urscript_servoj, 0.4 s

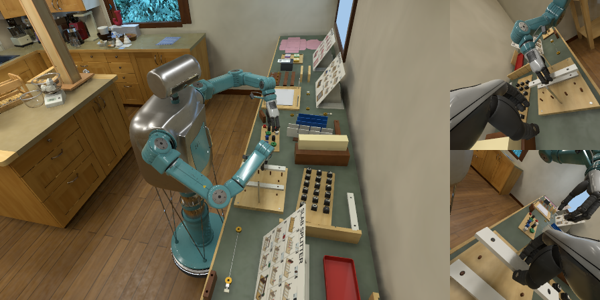R joints 56 13 -55 92 71 -78 -30, 428 41 989, -2 2 -100, -2 100 2, 22, tips 15 26 124, 21 63 125, 3 63 125. L joints 79 64 -66 113 96 -66 -14, 448 223 1101, 0 0 -100, -51 86 0, 39, tips 15 -20 125, 21 -73 126, 4 -73 125. Torso joints 373. Base. Camera 563 -918 1893, -25 73 -63, 96 25 -9
servoj([0.9823, 0.2323, -0.9657, 1.6053, 1.2380, -1.3531, -0.5175]) # right
rq_move(197) # right
set_thumb([0.015, 0.026, 0.124]) # right
set_index([0.021, 0.063, 0.125]) # right
set_middle([0.003, 0.063, 0.125]) # right
servoj([1.3779, 1.1187, -1.1557, 1.9687, 1.6694, -1.1440, -0.2378]) # left
rq_move(152) # left
set_thumb([0.015, -0.020, 0.125]) # left
set_index([0.021, -0.073, 0.126]) # left
set_middle([0.004, -0.073, 0.125]) # left
set_torso([0.373])
set_base([0.000, 0.000, 0.0000])

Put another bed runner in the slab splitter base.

servoj([0.8764, 0.2147, -1.0138, 1.4801, 1.1791, -1.2175, -0.6523]) # right
rq_move(235) # right
set_thumb([0.018, 0.053, 0.114]) # right
set_index([0.020, 0.045, 0.119]) # right
set_middle([0.004, 0.054, 0.121]) # right
rq_move(151) # left
